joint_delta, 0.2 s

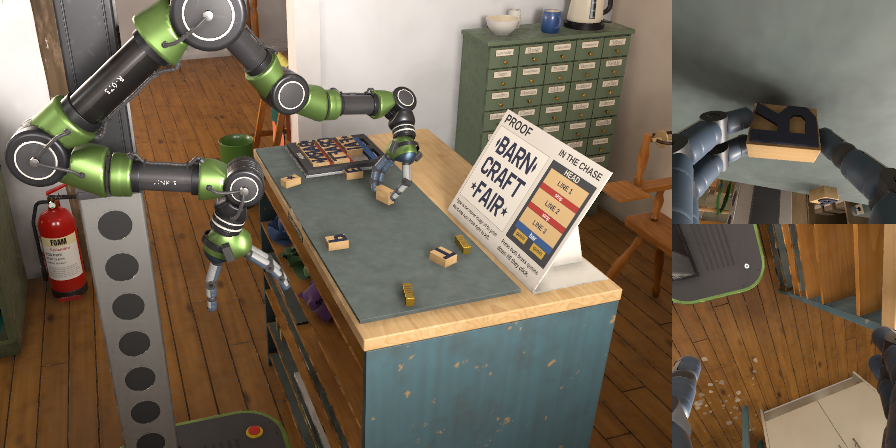R joints 10 -58 142 -1 -107 -3, 109 -226 96, 27 -3 -96, 96 -11 27, 126, tips 0 -75 146, 12 74 147, -12 74 147. L joints 11 31 50 45 -97 110, 560 223 47, -42 -17 -89, 37 -93 0, 45, tips 0 31 145, 12 -31 147, -12 -31 146. Torso joints 755. Base. Camera -68 -1429 876, 25 85 -47, 96 -29 -1

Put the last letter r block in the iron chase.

R501499500500501499500i500500500m500500500 L500454593506484449485t500487498i500511498m500511498 B500500500
